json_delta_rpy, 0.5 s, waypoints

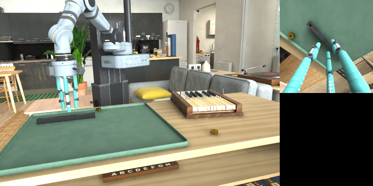R 312 -517 67, 0 1 -100, 87 -49 0, 45. Base. Camera 1149 -894 303, -71 68 -21, 70 72 -4

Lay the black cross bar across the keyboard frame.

{"arm": {"position": {"x": 1.1, "y": 0.2, "z": -4.3}, "rotation": {"roll": -0.3, "pitch": 0.0, "yaw": -0.1}, "grip": 0.31}}
